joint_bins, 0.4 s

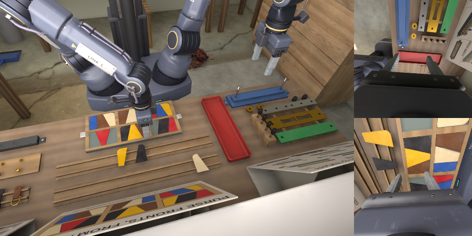R joints -16 36 23 113 -38 53 -26, 360 -21 43, 0 0 -100, -100 0 0, 62. L joints 17 -4 1 96 -19 82 -105, 339 391 232, 0 0 -100, 100 0 0, 75. Torso joints 380. Camera 847 -46 674, -61 18 -77, 26 97 2

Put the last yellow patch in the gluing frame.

161 123 122 113 128 133 83 173 128 128 128 128 128 128 128 173 128
